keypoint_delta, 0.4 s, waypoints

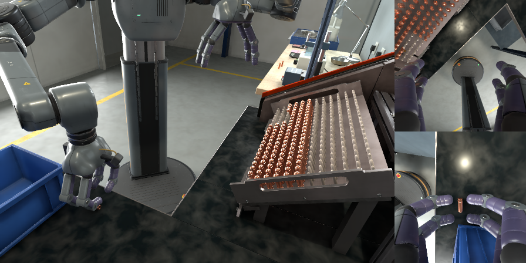R -230 500 473, 4 100 -2, -26 -1 -97, 25, tips 22 -22 156, 22 22 156, -22 22 156, -22 -22 156. L 110 206 796, 0 100 0, -94 0 -35, 151, tips 22 88 176, 22 -88 176, -22 -88 176, -22 88 176. Camera 546, 3 51 86, 100 -7 0

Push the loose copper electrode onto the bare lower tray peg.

R500504499500500497502500505t500500499i500500500m500500500r500500500 L500500500
